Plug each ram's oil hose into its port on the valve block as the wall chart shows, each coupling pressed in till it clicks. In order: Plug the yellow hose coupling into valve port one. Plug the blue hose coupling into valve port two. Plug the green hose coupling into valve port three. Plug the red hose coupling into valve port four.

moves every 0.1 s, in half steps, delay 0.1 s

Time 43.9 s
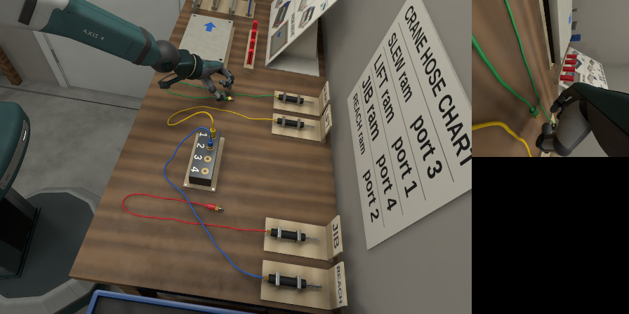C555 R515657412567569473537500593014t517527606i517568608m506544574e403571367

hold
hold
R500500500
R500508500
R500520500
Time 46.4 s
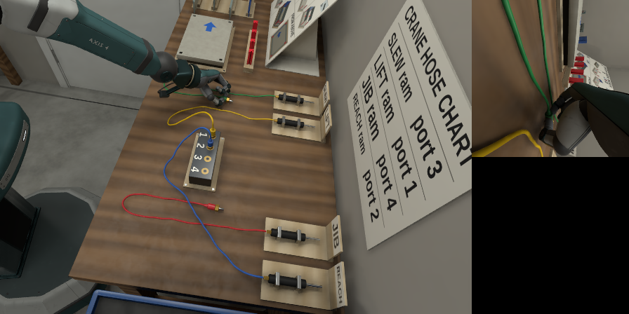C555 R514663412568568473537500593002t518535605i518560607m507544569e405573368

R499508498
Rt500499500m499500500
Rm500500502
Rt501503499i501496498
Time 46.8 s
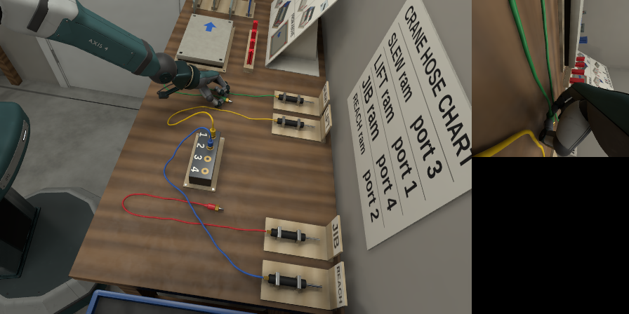C555 R514664411568568473537500593003t517534605i518560607m506544567e405573368

Rt501506498i501493497m500500499
Rt501507497m500500497
R500502500t501508497i501493497
R500496500m500500497
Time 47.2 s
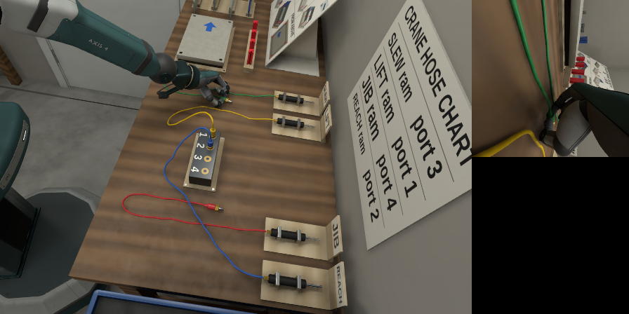C555 R514664411568568473537500593003t517534605i518559607m506544566e405573368

R500486500m500501498
R502472499t501506498i501494498m500501498
R502466499t501504499i501496499
R500476500t501503499i501497499
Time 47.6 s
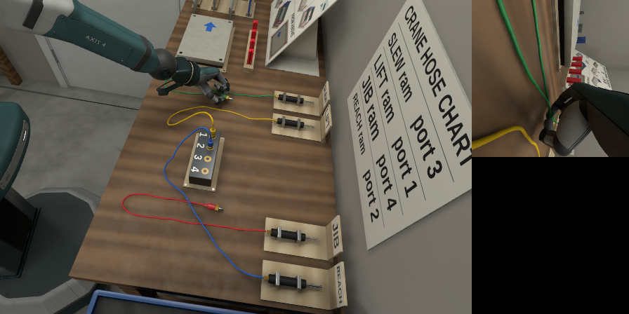C555 R514660411568568473537500593003t518534606i518559607m506545563e404572368

hold
hold
Ri500496498
R501498497501502502500
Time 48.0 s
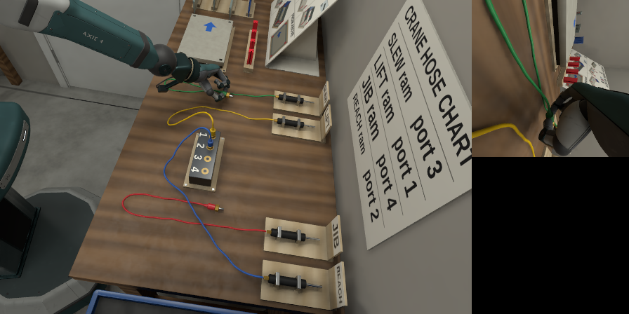C555 R514658411568568473537500593003t518534606i519559608m506545563e402571367

R498480489510510506500
R498462480522520510500
R497454476528524511500
R498454478528524511500
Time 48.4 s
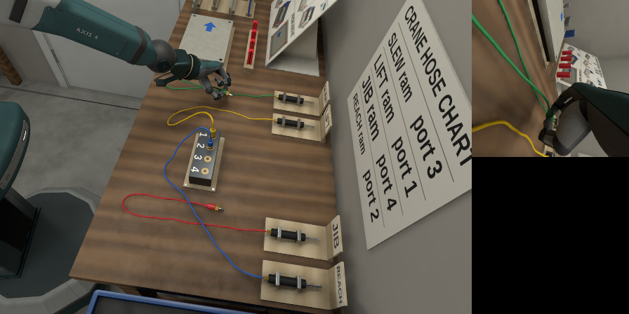C555 R513653409562574475546492588003t518534606i518559607m506545563e401569365

R497454476528524511500
R496454474528524511500
R498456473526524512500
R499458475525524511500
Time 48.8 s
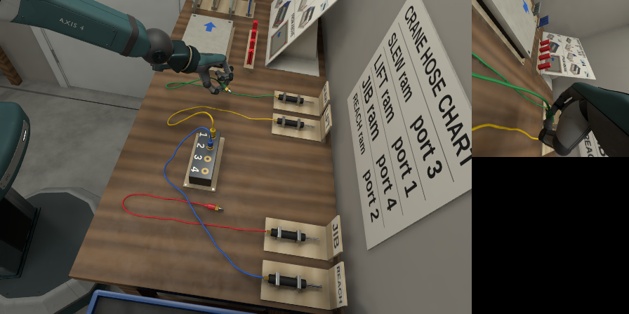C555 R512643404551584481562479575003t518534606i518559607m506545563e396566361

R498460473527524510500
R496464470527526510500
R497468467527526510500
R497474464527526510500
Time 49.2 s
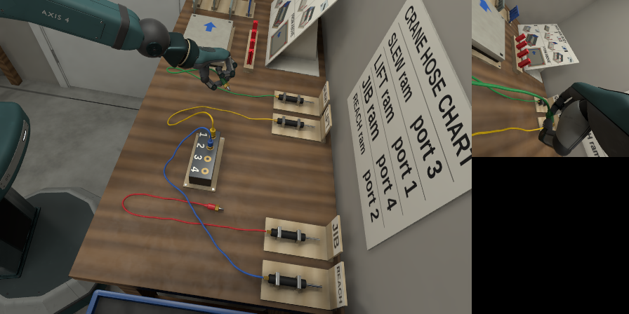C555 R511635398541591490577471557003t518534606i518559607m506545563e392563358

R496478463526526508500
R495480461526526508500
R496484458526526508500
R495490456526526508500
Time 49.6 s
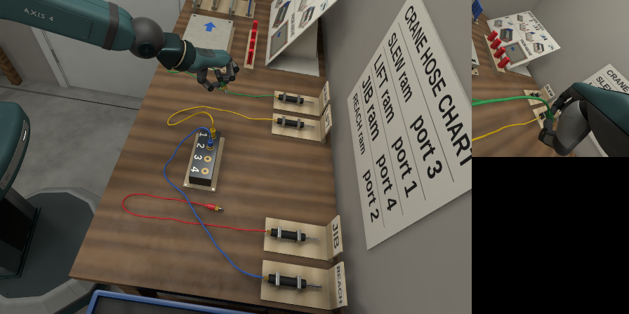C555 R510631391534594502588467534003t518534606i518559607m506545563e388561355

R494494455526528505500
R494494455526528505500
R495498452525526506500
R495500452525526506500
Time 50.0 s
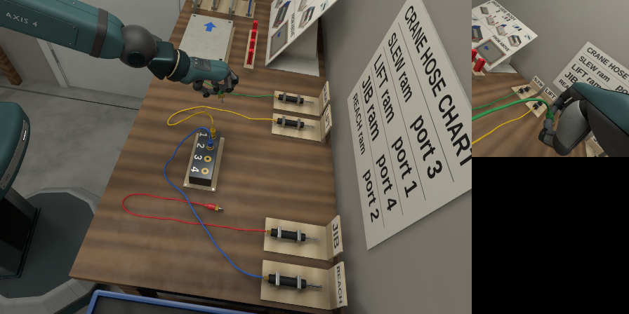C555 R508629382531594514594467509003t518534606i518559607m506545563e385559352

R494502450526528505500
R494500450525528504500
R494500450525528504500
R494500450525528504500
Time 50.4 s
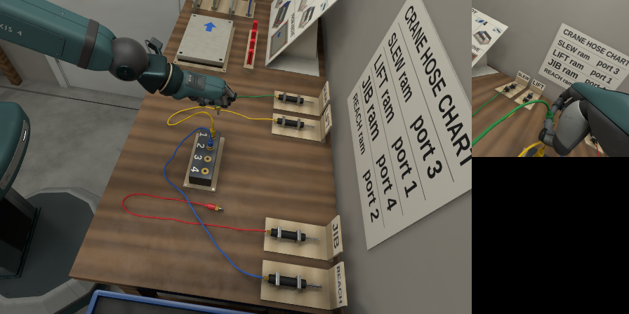C555 R507629372532591526594471483003t518534606i518559607m506545563e382558349

R492502451525528504500
R492502451525528504500
R492502451524528502500
R494502450526528501500
